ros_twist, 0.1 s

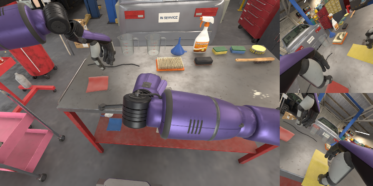R 638 -146 952, 33 -3 -94, 93 -17 33, 93, tips 26 25 218, 37 143 220, 7 145 219, -22 143 213, -48 145 191. L 831 109 1028, -1 0 -100, -87 50 1, 34, tips 26 -52 217, 37 -112 219, 7 -112 219, -22 -113 213, -49 -116 191. Camera 177 -187 1506, 66 10 -75, 9 -99 -6

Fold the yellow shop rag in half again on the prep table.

right_twist: {linear: {x: -0.156, y: 0.014, z: 0.014}, angular: {x: -0.09, y: -0.67, z: 0.26}}
right_gripper: {position: 0.074}
right_thumb: {thumb_x: 0.000, thumb_y: 0.000, thumb_z: 0.000}
right_index: {index_x: 0.000, index_y: -0.022, index_z: 0.000}
right_middle: {middle_x: 0.000, middle_y: -0.037, middle_z: 0.000}
right_ring: {ring_x: 0.000, ring_y: -0.042, ring_z: 0.000}
right_little: {little_x: 0.000, little_y: -0.047, little_z: 0.000}
left_twist: {linear: {x: -0.001, y: 0.000, z: 0.000}, angular: {x: 0.00, y: 0.00, z: 0.00}}
left_gripper: {position: 0.034}
left_thumb: {thumb_x: 0.000, thumb_y: 0.000, thumb_z: 0.000}
left_index: {index_x: 0.000, index_y: 0.000, index_z: 0.000}
left_middle: {middle_x: 0.000, middle_y: 0.000, middle_z: 0.000}
left_ring: {ring_x: 0.000, ring_y: 0.000, ring_z: 0.000}
left_little: {little_x: 0.000, little_y: 0.000, little_z: 0.000}
